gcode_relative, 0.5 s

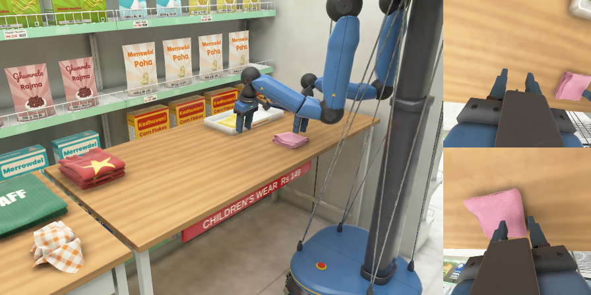R 326 24 849, 2 19 -98, -7 -98 -20, 46. L 396 343 933, 21 -7 -98, -3 -100 7, 40. Base. Camera -518 1423 1454, 64 -66 -40, -72 -69 -1

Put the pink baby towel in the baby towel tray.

T1 G91 G1 X1.4 Y1.4 Z-21.9 A0.4 B-0.2 C0.0 S45.8
